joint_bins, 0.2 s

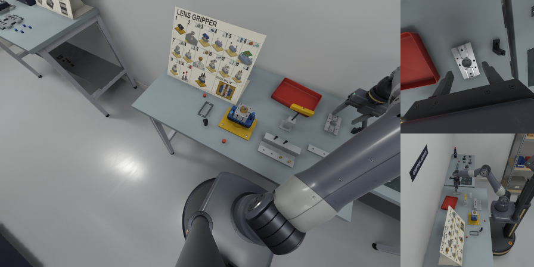R joints 19 50 57 0 74 -13, 602 -181 70, -1 0 -100, -10 -100 0, 70. Torso joints 457. Base. Head 30 64. Camera -5 184 611, 38 22 -90, 50 -87 0

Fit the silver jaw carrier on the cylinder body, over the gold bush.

128 132 132 127 120 122 163 128 128 128 128 128 128
